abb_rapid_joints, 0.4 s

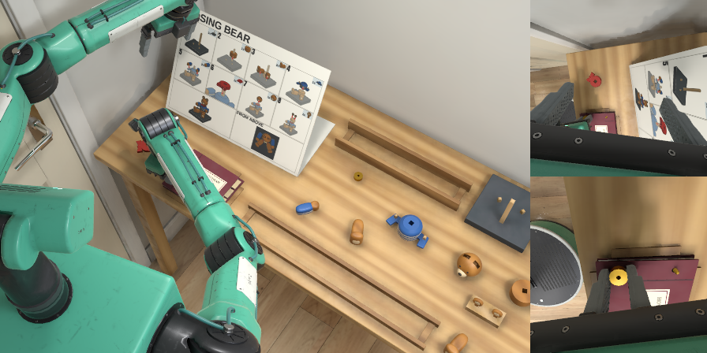R joints 44 -15 -55 55 28 -93 149, 580 159 32, 0 0 -100, 99 -10 0, 21. L joints 88 15 -88 47 73 -103 -91, 779 230 287, -6 33 -94, 85 -48 -23, 110. Torso joints 765. Base. Camera -145 -461 1522, 46 23 -86, 38 -92 -4
T_ROB_R: MoveAbsJ [44.3,-14.7,-55.1,55.4,28.0,-93.3,148.7], vmax, fine, tool0;
T_ROB_R: g_MoveTo 21.3;
T_ROB_L: MoveAbsJ [87.9,15.3,-88.4,47.1,72.7,-102.5,-91.2], vmax, fine, tool0;
T_ROB_L: g_MoveTo 110.0;
Set_torso [764.8];
Set_base [0.0,0.0,0.0];

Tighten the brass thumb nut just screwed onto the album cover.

T_ROB_R: MoveAbsJ [47.0,-13.1,-60.9,55.3,34.2,-91.5,113.5], vmax, fine, tool0;
T_ROB_R: g_MoveTo 31.3;
T_ROB_L: MoveAbsJ [88.0,15.4,-88.4,47.2,72.7,-102.5,-91.2], vmax, fine, tool0;
Set_base [0.0,0.1,0.0];
